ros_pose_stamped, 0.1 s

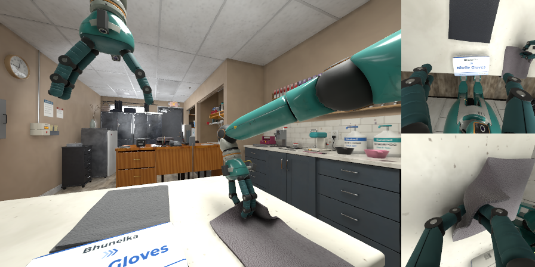R 517 -279 883, -35 -3 -93, -93 -8 35, 1, tips 0 -11 147, 12 6 147, -12 9 147. L 504 53 1184, 0 0 -100, 0 -100 0, 126, tips 0 75 145, 12 -74 147, -12 -74 147. Head -20 0. Camera 193 -30 1104, 94 -33 0, -33 -94 0
right_pose: {position: {x: 0.5174, y: -0.2795, z: 0.8827}, orientation: {x: 0.726, y: -0.663, z: -0.123, w: 0.132}}
right_gripper: {position: 0.0008}
right_thumb: {thumb_x: 0.0000, thumb_y: -0.0105, thumb_z: 0.1466}
right_index: {index_x: 0.0115, index_y: 0.0058, index_z: 0.1473}
right_middle: {middle_x: -0.0115, middle_y: 0.0090, middle_z: 0.1473}
left_pose: {position: {x: 0.5042, y: 0.0534, z: 1.1838}, orientation: {x: -1.000, y: 0.001, z: -0.002, w: 0.002}}
left_gripper: {position: 0.1261}
left_thumb: {thumb_x: 0.0000, thumb_y: 0.0751, thumb_z: 0.1454}
left_index: {index_x: 0.0115, index_y: -0.0740, index_z: 0.1466}
left_middle: {middle_x: -0.0115, middle_y: -0.0740, middle_z: 0.1466}
head: {pan: -0.341, tilt: -0.004}

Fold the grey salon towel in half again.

right_pose: {position: {x: 0.5270, y: -0.2802, z: 0.8827}, orientation: {x: 0.732, y: -0.649, z: -0.137, w: 0.151}}
right_gripper: {position: 0.0000}
right_thumb: {thumb_x: 0.0000, thumb_y: 0.0059, thumb_z: 0.1388}
right_index: {index_x: 0.0115, index_y: -0.0070, index_z: 0.1416}
right_middle: {middle_x: -0.0115, middle_y: -0.0031, middle_z: 0.1416}
left_pose: {position: {x: 0.5040, y: 0.0534, z: 1.1839}, orientation: {x: -1.000, y: 0.001, z: -0.002, w: 0.002}}
